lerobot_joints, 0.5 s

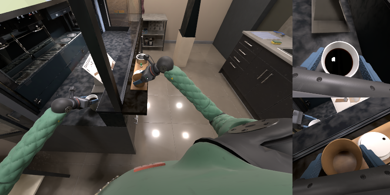R joints 19 39 -16 134 -121 78 -2, 646 -169 1131, 49 59 -64, 77 -64 0, 90. L joints 20 45 -34 123 -139 57 12, 712 173 991, 61 -47 -63, -61 -79 0, 84. Torso joints 818. Base. Camera 132 -28 1572, 60 -23 -77, -36 -93 0
{"right_j1.pos": 19.1, "right_j2.pos": 38.8, "right_j3.pos": -15.8, "right_j4.pos": 133.7, "right_j5.pos": -121.5, "right_j6.pos": 77.9, "right_j7.pos": -1.8, "right_grip.pos": 81, "left_j1.pos": 19.7, "left_j2.pos": 45.3, "left_j3.pos": -33.5, "left_j4.pos": 123.1, "left_j5.pos": -139.0, "left_j6.pos": 56.6, "left_j7.pos": 12.2, "left_grip.pos": 77, "t1.pos": 817.6, "forward.pos": 0.0, "left.pos": 0.0, "turn_left.pos": 0.0}

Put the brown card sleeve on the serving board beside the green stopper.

{"right_j1.pos": 22.8, "right_j2.pos": 39.1, "right_j3.pos": -15.0, "right_j4.pos": 133.6, "right_j5.pos": -118.7, "right_j6.pos": 80.1, "right_j7.pos": -0.2, "right_grip.pos": 77, "left_j1.pos": 24.9, "left_j2.pos": 44.0, "left_j3.pos": -34.4, "left_j4.pos": 122.2, "left_j5.pos": -134.8, "left_j6.pos": 59.7, "left_j7.pos": 10.2, "left_grip.pos": 71, "t1.pos": 817.8, "forward.pos": 0.0, "left.pos": 0.0, "turn_left.pos": 0.0}
